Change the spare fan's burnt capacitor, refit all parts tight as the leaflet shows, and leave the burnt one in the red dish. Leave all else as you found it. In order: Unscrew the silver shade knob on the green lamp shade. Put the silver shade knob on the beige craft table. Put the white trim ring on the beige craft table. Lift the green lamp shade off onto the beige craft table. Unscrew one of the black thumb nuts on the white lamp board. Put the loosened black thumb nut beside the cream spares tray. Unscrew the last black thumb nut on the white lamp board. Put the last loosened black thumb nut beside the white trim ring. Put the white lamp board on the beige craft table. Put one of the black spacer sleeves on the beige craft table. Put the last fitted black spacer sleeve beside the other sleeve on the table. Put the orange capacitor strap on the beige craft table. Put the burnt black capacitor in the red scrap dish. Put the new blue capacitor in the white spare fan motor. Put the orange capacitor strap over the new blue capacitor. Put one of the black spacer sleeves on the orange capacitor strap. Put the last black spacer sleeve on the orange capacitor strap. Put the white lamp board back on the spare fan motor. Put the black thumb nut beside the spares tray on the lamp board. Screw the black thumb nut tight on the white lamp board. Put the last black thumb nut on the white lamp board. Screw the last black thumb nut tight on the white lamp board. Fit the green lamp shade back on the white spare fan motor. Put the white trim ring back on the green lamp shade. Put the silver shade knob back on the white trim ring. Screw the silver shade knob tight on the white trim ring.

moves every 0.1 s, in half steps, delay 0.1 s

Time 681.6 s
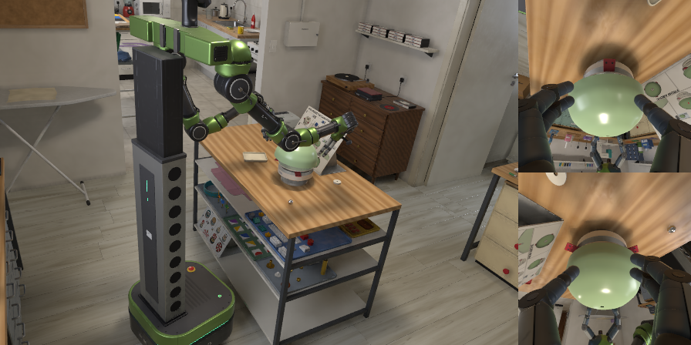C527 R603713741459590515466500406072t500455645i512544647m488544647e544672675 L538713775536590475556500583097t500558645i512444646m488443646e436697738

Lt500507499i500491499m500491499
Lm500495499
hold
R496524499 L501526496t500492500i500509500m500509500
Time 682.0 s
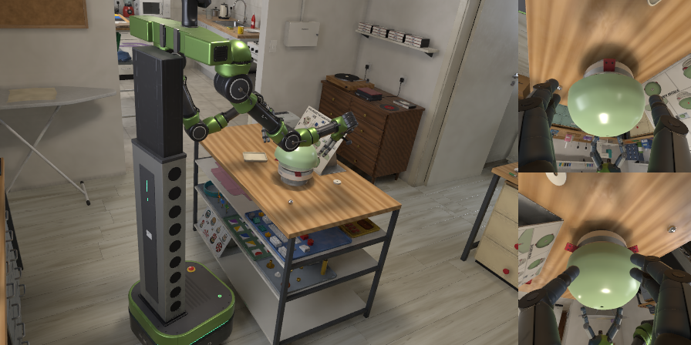C527 R603713741459590515466500406072t500455645i512544647m488544647e544673675 L538713775536590475556500583126t500575646i512427647m488427647e436697738

R494574494 L509572489500500497500t500488500i500513500m500512500
R489598494499500501500 L514598483t500489500i500512500m500511500
R484588496 L518586485t500490499i500511499m500510499
R482556501 L517560486t500489500i500511500m500511500
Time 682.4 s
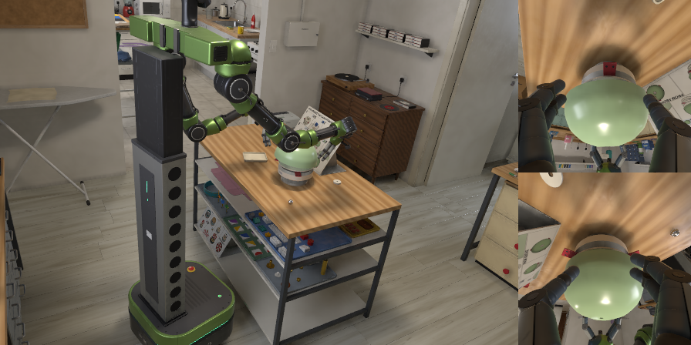C527 R602721741458590515466500406072t500455645i512544647m488544647e543673675 L539721773536590475556500583109t500564646i512439647m488438647e434698736

R482534504 L513536490t500489500i500512500m500511500
R483522503 L510522493t500488500i500511500m500512500
R487514501 L507514496t500491500i500505500m500505500
Lt500496500i500504500m500505500
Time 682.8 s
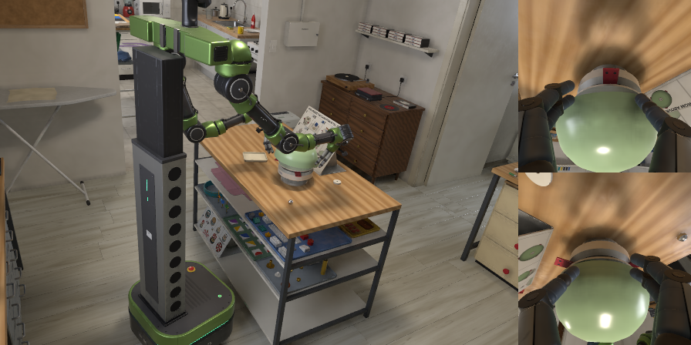C527 R600729741458590515466500406072t500455645i512544647m488544647e541675675 L542729772537590475556500583083t500552646i512452647m488451647e434698735

R496502501 Lt500498500m500502500
Lt500491500i500508500m500508500
R497498500 Lt500497500i500503500m500502500
Lt500500499i500499500
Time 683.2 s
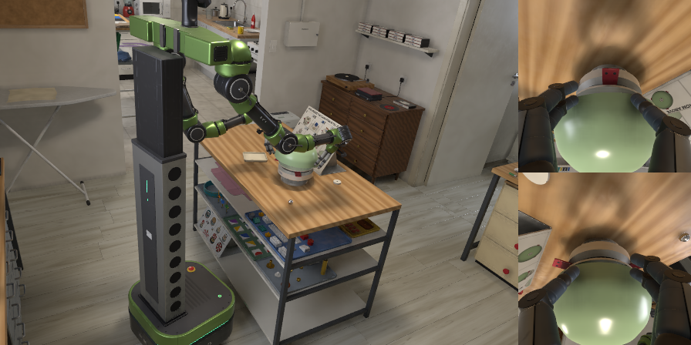C527 R599730741458590515466500406072t500455645i512544647m488544647e541676675 L542730771537590475556500583072t500545646i512456647m488456647e434698735

Lt500503500i500497500m500498500
hold
hold
Lm500499500
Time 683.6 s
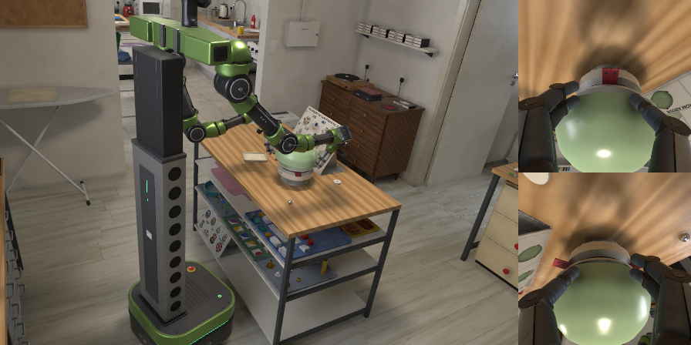C527 R599730741458590515466500406072t500455645i512544647m488544647e541676675 L542730771537590475556500583071t500545646i512456647m488457647e434698735

R497498497
hold
hold
hold
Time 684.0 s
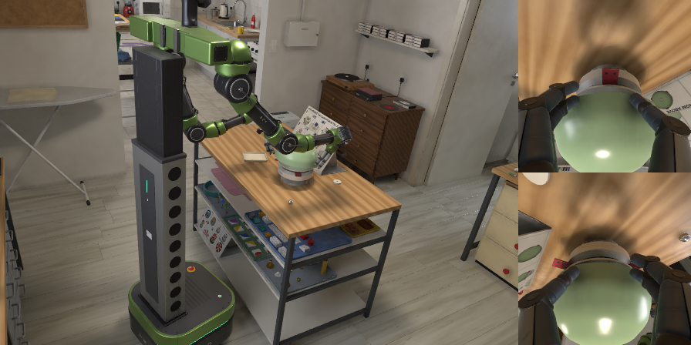C527 R599730741458590515466500406072t500455645i512544647m488544647e541676674 L542730771537590475556500583072t500545646i512456647m488456647e434698735

R493498501 L501500496
R489498506 L506500494501502501500
R484498507 L509500492
R483498508 L511498492
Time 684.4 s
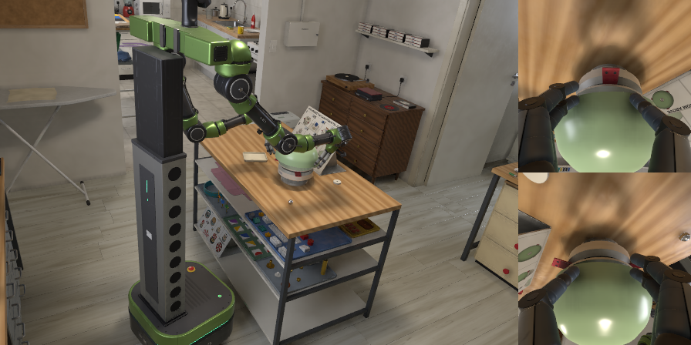C527 R599730742458590515466500406072t500455645i512544647m488544647e540676674 L543730771537590476556500583072t500545646i512456647m488456647e435698735

R482496507 L511498492
R482496507 L511498492
R482498507500498500500 L511498492
R480500508m500497500 L513496490499500499500
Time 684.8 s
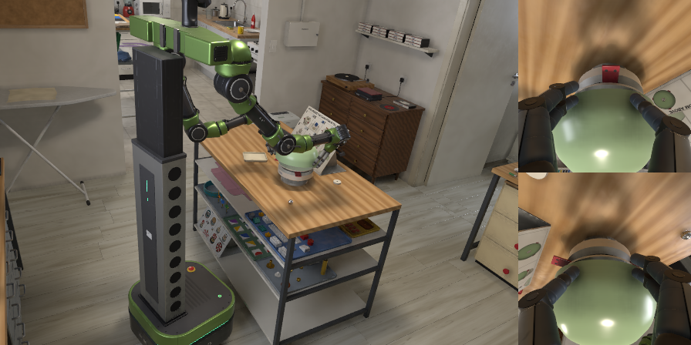C527 R597730742459590515466500406074t500455645i512544647m488547647e539677675 L544731770535590476556500583073t500546646i512456647m488454647e436698735

L513494490
R482498507t500500501m500494500 Lm500504500
R482496507m500492500 L510490490t500497500i500502500m500503500
R482492507m500491500 L510486490t500494499i500505500m500506500
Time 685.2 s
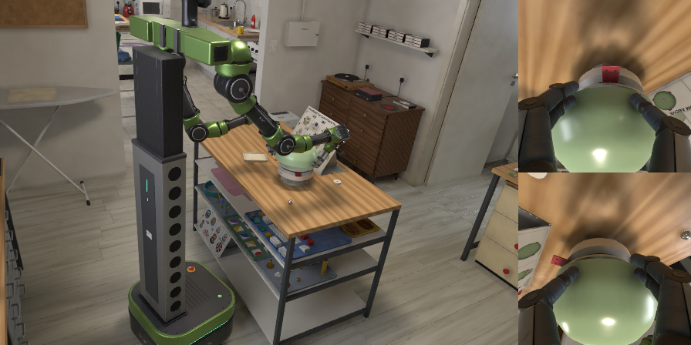C527 R597730742460590514466500406075t500454645i512544647m488550646e538678675 L545731770535591476556501583075t500546646i512456647m488451646e437697736

R482490507m500490500 L509482492
R482490507m500488500 L509482492
R483492508500500503500t500501500m500487500 L510484493t500495500
R483494508m500486500 L510486493
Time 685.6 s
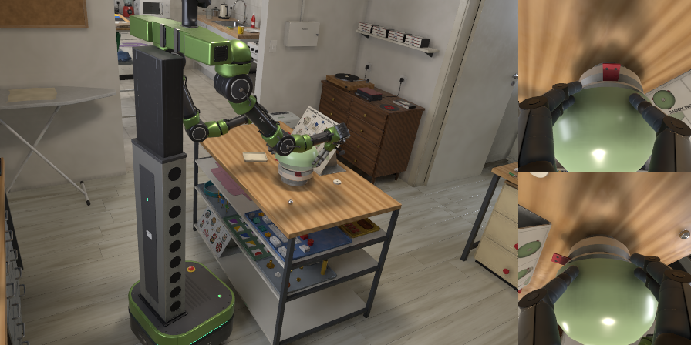C527 R597728742460590514466500406076t500454646i512544647m488550646e538678674 L545730770535591476555501583072t500544645i512461647m488449646e437697736

Rm500485500 Lt500497501i500499500m500507501
Rm500484500 Lt500498501i500498500m500506501
Rm500483500 Lt500499501m500505501
Rt500502500m500482499 Lt500499500i500498500
Rt500503500m500482499 Lt500499500i500498500
